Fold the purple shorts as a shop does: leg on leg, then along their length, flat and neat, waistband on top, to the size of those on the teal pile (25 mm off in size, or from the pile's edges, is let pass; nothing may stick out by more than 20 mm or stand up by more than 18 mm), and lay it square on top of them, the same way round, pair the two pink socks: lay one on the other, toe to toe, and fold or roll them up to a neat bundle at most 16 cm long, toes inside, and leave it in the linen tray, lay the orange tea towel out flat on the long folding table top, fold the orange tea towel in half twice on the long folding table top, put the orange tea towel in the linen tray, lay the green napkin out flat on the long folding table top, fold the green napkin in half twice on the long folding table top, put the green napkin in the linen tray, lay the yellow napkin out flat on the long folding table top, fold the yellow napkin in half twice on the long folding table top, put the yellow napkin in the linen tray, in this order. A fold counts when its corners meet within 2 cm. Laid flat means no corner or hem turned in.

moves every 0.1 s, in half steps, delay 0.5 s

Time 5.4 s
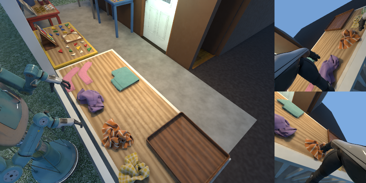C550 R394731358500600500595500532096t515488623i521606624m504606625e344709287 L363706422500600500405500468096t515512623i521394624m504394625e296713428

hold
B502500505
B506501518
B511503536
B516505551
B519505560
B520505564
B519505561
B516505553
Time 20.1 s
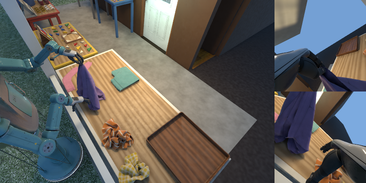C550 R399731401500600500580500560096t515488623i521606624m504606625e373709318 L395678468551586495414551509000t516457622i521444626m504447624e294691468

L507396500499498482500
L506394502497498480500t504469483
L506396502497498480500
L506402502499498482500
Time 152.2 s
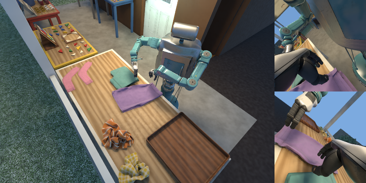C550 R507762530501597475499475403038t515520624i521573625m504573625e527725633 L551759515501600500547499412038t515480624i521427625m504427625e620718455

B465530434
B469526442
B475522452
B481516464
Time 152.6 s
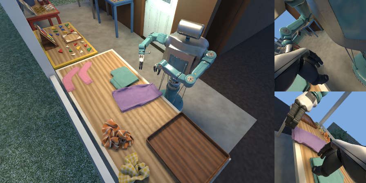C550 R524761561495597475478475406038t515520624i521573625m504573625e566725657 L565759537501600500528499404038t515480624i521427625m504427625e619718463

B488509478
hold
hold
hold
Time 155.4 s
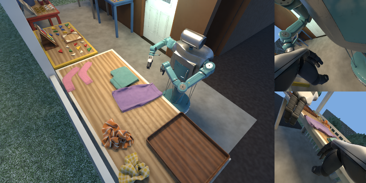C550 R547789587496598481457481412038t515520624i521573625m504573625e608747668 L582781556500600500506500400038t515480624i521427625m504427625e616753473

R459516434504498501500 L471490408500466500500
R465516431505500504500 L474492405500462500500
R473514432505500504500 L479494412500462500500e550506450
R487510438 L489496419502462501500
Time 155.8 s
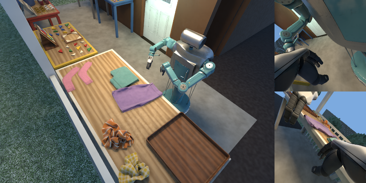C550 R544790583496598482457482411043t515518624i521576625m504576625e602749667 L581781551500600499512499401042t515482624i521424625m504424626e617750468

R501508443500500503500 L497498425503462502500
R512506444498500503500 L507498428505464506500
R522504441495502504500e497554458 L513498430508466509500
R531504438492502504500 L519500429509466512500
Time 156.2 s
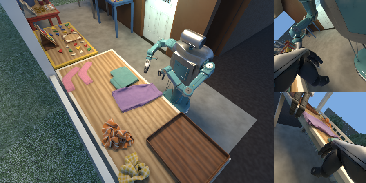C550 R537793569495599485458485410048t515516624i521578625m504578625e582754662 L575779532500600500537500407048t515484624i521422625m504422626e626749456

R538504433492502504500 L522500431509464512500
R540504430493502502500 L522500434509464512500
R543502427493502502500 L520502437512466511500
R544500428492502504500 L521504443512466511500
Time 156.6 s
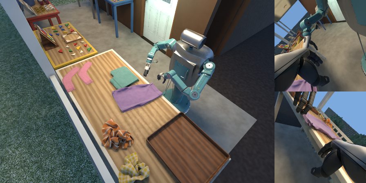C550 R538794557493599485458483411048t515516624i521578625m504578625e576762653 L576778517496600504560506420048t515485624i521422625m504422626e640752446

R542500434492502504500 L522504451509466512500
R539502445493502502500 L520502460509466512500
R536504452492502504500 L514502468509466512500
R530500460488502506500 L511504478508466516500
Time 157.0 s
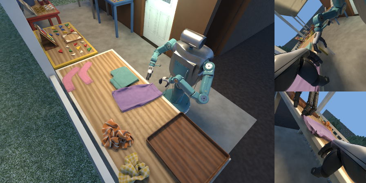C550 R546795543490597480457478413048t515516624i521578625m504578625e579775641 L580778503485599509577517439048t515485624i521422625m504422626e659754440

R527496468483502510500 L510504487506468522500
R525494474479500512500 L510508490504472525500
R525496476476500512500 L509512492501472526500
R521494478476500512500 L507516490501472526500
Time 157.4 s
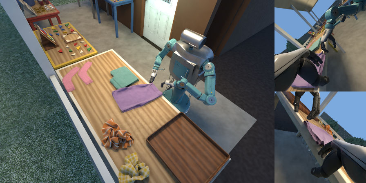C550 R555795530487596475456472415048t515516624i521578625m504578625e585783629 L583779494475596511588527461048t515485624i521422625m504422626e674756439

R521492478476500512500 L507516490500472527500
R519488482476500512500 L508520493501472528500
R518486483477500510500 L506524495501472528500
R515484486479500512500 L505524496501472526500
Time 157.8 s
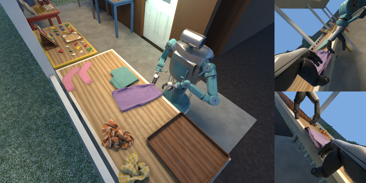C550 R560794523480590462458457420048t515516624i521578625m504578625e595785628 L584780491457590506588543482048t515485624i521422625m504422626e686763445

R511486488479500512500 L504524498501472526500
R506490495482500511500 L503520500500476520500
R504492498487500508500 L504518501499484514500
R501496498493500502500 L501510498500492507500
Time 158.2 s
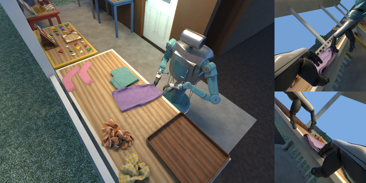C550 R563791519473580447463441429048t515515624i521578625m504578625e605785629 L585784489440580498580560500048t515485624i521422625m504422626e699773460

hold
hold
hold
hold
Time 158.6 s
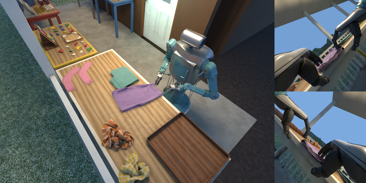C550 R565788517467571437467429437048t515515624i521578625m504578625e611784630 L586787489430570488569571512048t515485624i521422625m504422626e707781482

R493498500t500498500i500502500m500502500
R484496501t500493500i500507500m500507500
R478494499t500491500i500509500m500509500
R472494497
R472496494
R472500491
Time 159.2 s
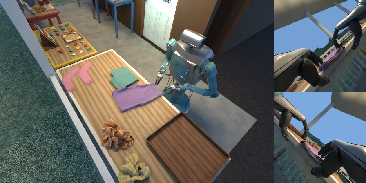C550 R565788517467570437467429438048t515515624i521578625m504578625e611784629 L586788489430570487568572513048t515485624i521422625m504422626e707781483

R474502488
R475502486
R480500487
R484502491
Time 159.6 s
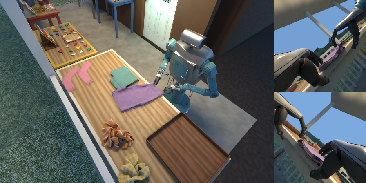C550 R560787516467570437467429438065t515507624i521587625m504587625e605785629 L586788489430570487568572513048t515485624i521422625m504422626e707781483

hold
hold
R500500500
hold
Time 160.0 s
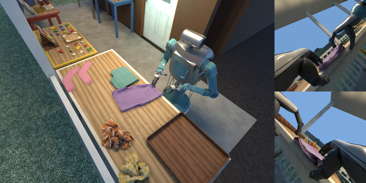C550 R555787514467570437467429438066t515506624i521587625m504587625e600786626 L586788489430570487569572513048t515485624i521422625m504422626e707781483

hold
Rt500506500i500494500m500495500
hold
Rt500506500i500494500m500495500
Rt500505500i500495500m500495500
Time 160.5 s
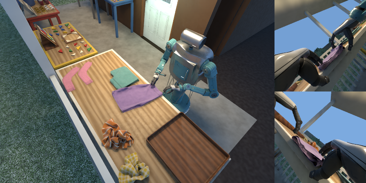C550 R553787513467570437467429438066t515506624i521587625m504587625e599787625 L586788489430570487569572513048t515485624i521422625m504422626e707781483

Rt500504500i500495500m500495500
Rt500504500i500495500m500495500
Rt500504500i500495500m500495500
Rt500504500i500496500m500495500
Rt500504500i500496500m500495500
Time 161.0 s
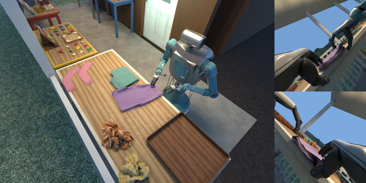C550 R553787513467570437467429438053t515513624i521580625m504581625e599787625 L586788489430570487569572513048t515485624i521422625m504422626e707781483

Rt500504500i500496500m500495500
Rt500504500i500496500m500495500
Rt500504500i500496500m500495500
Rt500504500i500496500m500495500
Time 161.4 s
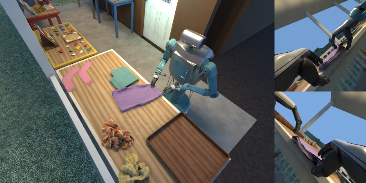C550 R553787513467570437467429438042t515518624i521574625m504575625e599787625 L586788489430570487569572513048t515485624i521422625m504422626e707781483

Rt500504500i500496500m500495500
Rt500505500i500496500m500495500
Rt500505500i500496500m500495500
Rt500505500i500496500m500495500
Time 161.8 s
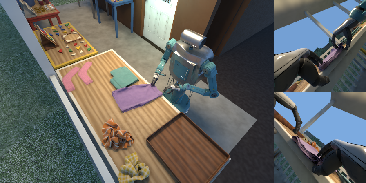C550 R553787513467570437467429438032t515522624i521569625m504569625e599787625 L586788489430570487569572513048t515485624i521422625m504422626e707781483

Rt500505500i500496500m500495500
Rt499505500i500496500m500495500
Rt499505500i500495500m500495500
Rt500505500i500495500m500494500
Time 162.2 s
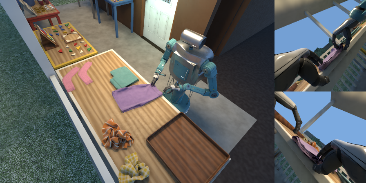C550 R553787513467570437467429438022t516527625i521564625m504563625e599787625 L586788489430570487569572513048t515485624i521422625m504422626e707781483

Rt500506500i500495500m500494500
Rt500506500i500495500m500494500
Rt500507500i500494500m500493499
Ri500493499m500493498
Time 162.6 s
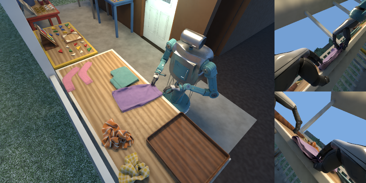C550 R553787513467570437467429438011t515533625i521559625m504557626e599787625 L586788489430570487569572513048t515485624i521422625m504422626e707781483

Rt500504498i500492498m500496498
R504502501t501512497m501494497
R512502507t502525492i498487495m501490495
R520502510t504536485i497480491m502486493
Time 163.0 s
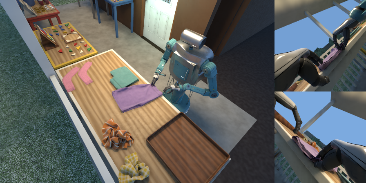C550 R553787513467570437467429438005t515535626i521555626m504553627e599787625 L586788489430570487569572513048t515485624i521422625m504422626e707781483

R523504510t505539481i498476488m502484491
R524504508
R524504511i497476488m504486492
R521504508m503485492
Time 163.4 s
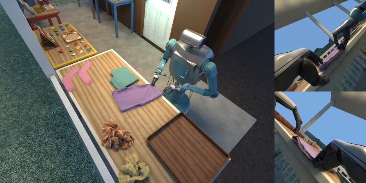C550 R554788513467570437467429438003t515535626i521553626m503552627e600786626 L586788489430570487569572513048t515485624i521422625m504422626e707781483

R512502504
hold
hold
L491500496t500502500i500498500m500499500
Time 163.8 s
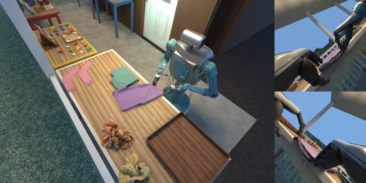C550 R559788516467570437467429438000t515537626i521553626m502551627e605786628 L586788489430570487569572513048t515485624i521422625m504422626e707781483

L481500488t500507500i500493500m500493500
L475500486
L477500488
L478500489
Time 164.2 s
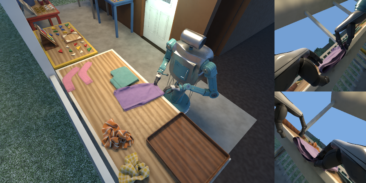C550 R560788516467570437467429438000t515537626i521552626m505552627e607785629 L586788489430570487569572513048t515485624i521422625m504422626e707781483

L480500487
L486500492
hold
L500500500
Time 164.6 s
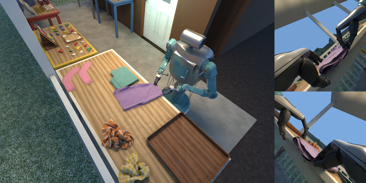C550 R560788516467570437467429438000t515537626i521552626m505552627e607785629 L581788486430570487569572513061t515491624i521415625m504415626e702782481

hold
hold
Lt500493500i500505500m500505500
hold
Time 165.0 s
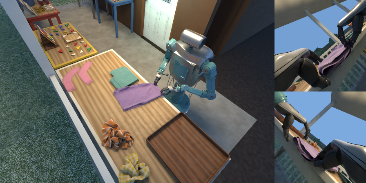C550 R560788516467570437467429438000t515537626i521552626m505552627e607785629 L578788485430570487569572513061t515491624i521415625m504415625e699783479

Li500505500m500505500
Lt500496500i500505500m500505500
Lt500496500i500505500m500505500
Li500505500m500505500
Lt500497500i500505500m500505500
Lt500496500i500505500m500505500
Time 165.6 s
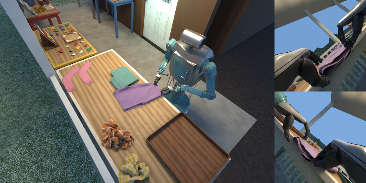C550 R560788516467570437467429438000t515537626i521552626m505552627e607785629 L578788485430570487569572513052t515486624i521419625m504419626e699783479

Lt500496500i500505500m500506500
Lt500496500i500505500m500506500
Lt500496500i500505500m500506500
Lt500496500i500505500m500506500
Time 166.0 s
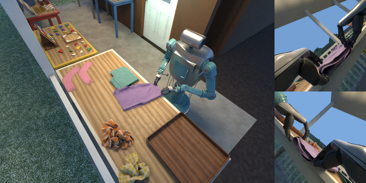C550 R560788516467570437467429438000t515537626i521552626m505552627e607785629 L578788485430570487569572513042t515482624i521425625m504425626e699783479

Lt500496500i500505500m500506500
Lt500496500i500506500m500506500
Lt500495500i500506500m500506500
Lt500495500i500506500m500506500
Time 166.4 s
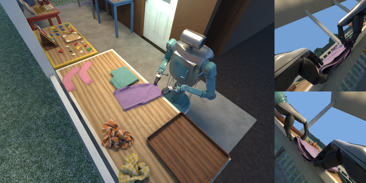C550 R560788516467570437467429438000t515537626i521552626m505552627e607785629 L578788485430570487569572513031t515478624i521432625m504432626e699783479

Lt500495500i500506500m500506499
Lt500495500i500506500m500507499
Lt500495500i500506500m500506500
Lt500495500i500507499m500506500
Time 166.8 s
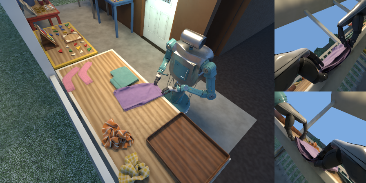C550 R560788516467570437467429438000t515537626i521552626m505552627e607785629 L578788485430570487569572513020t515473624i521438626m504439626e699783479

Lt500494499i500507498m500506499
Lt500493499i500506498m500506499
Lt500496499i499504499m500502499
R498496499 L498498499t501485496i498509497m501506497
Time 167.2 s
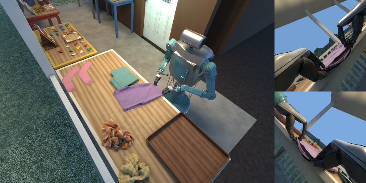C550 R560788516467570437467429438000t515537626i521552626m505552627e607785629 L578788485430570487568572513007t515468625i521445626m504446626e699783479

R495480494503500500500 L496482495500498497500t502473489i497518492m501510494
R490460487507500498500 L491460488500498493500t504465483i497523488m502513492e470488450
R480438480509500494500 L484438481502500487500t504466484m502513493
R472424474512498494500 L480422477504500485500
R470418470515498494500 L477418478504500485500
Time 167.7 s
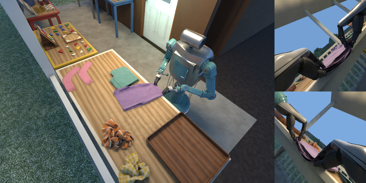C550 R560788516467570437467429438000t515537626i521552626m505552627e607785629 L578788485430570487568572513002t515466625i522448626m503450627e699783479

R470418467514500495500 L474418478502500484500i496523489
R467420465508500496500 L471420476
R462422464505500496500 L468422473501500496500t503466484i496523488
R458424466 L464426471501500498500i496523488
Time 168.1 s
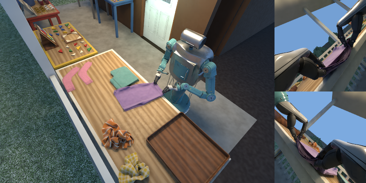C550 R557779513469574440466433435000t515537626i521552626m505551627e596788620 L576778482434574487573567515000t516463625i522450626m502453625e690780466

R457426465e414460425 L461428465501500498500
R453428462501500498500e409448439 L457430460500500497500
R452428461 L456430459
R455428461503500500500e428436446 L455430456501500498500
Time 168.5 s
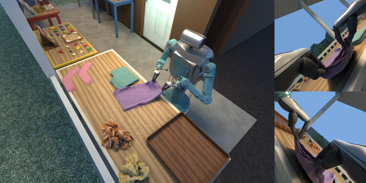C550 R551762506472579446464439429000t515536626i521552626m505551627e578787600 L571762477441580488578560515000t516464625i522450625m503453625e672775456

R456432459e431432455 L455432456501500498500
R453434459 L453432459
R453434459501500498500e454434455 L452432461501500498500
R455430461e448424466 L453430459
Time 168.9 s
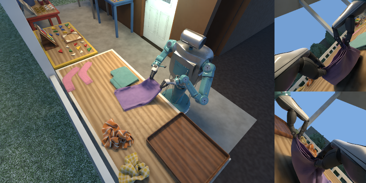C550 R541747498473581447463441428000t515536626i521552626m505551627e561777585 L562747469442581488579559516000t516463625i522450626m503453626e658766449

R455430461 L453428459498500499500
R454428465 L455428463
R455426466496500502500e470426477 L458426466499500504500
R455424466495500504500e468422489 L458426469500500507500
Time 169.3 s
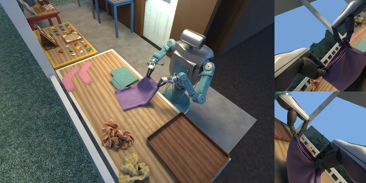C550 R532733490473582449463442427000t515536626i521552626m505551627e549763575 L552733461443582489580558516000t516463625i522450626m503453626e646755445

R454424468492500504500 L457426470498500509500
R457426467492500504500e482432484 L458424469498498509500
R457428467492500504500e483428490 L460424467498498509500
R457426470492500504500 L460424467498500509500
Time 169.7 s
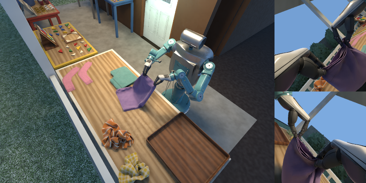C550 R522718482474582449462443427000t515536626i521552626m505551627e541747569 L542718453444582489581557516000t516463625i522450626m503453626e636742444

R459424471491500506500e493424490 L460424467496500509500
R459424471491500506500 L457426467497500508500
R455424473492502504500 L457426467498500509500
R457426470492500504500 L457428467498500509500
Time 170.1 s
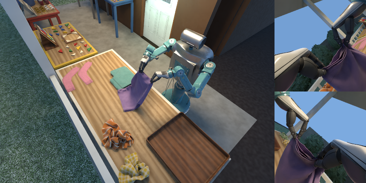C550 R513703475472579446464439430000t515536626i521552626m505551627e536732566 L533703446440579489578561516000t516463625i522450626m503453626e628731445

R461424468492500507500 L459428464497498510500
R461424468492500507500 L461426468497498510500
R462424471492500504500 L463426469498498509500
R471440478493500502500 L472442477498500506500
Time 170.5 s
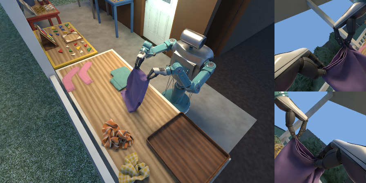C550 R503687469470575442465434433000t516536626i521552626m505551627e537716562 L524687439436576488575565514000t516463625i522450626m503453626e622716449

R482460484495502504500 L479460484498500506500
R486478489 L487476488
R492488494
L498494499
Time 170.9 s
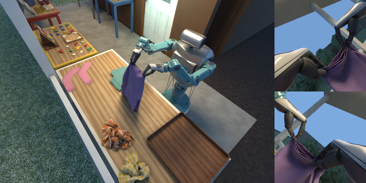C550 R495671462469572438468431436000t516536626i521552626m505551627e544697555 L515672433432572487571569514000t516463625i522450626m503453626e617698457

hold
hold
hold
hold
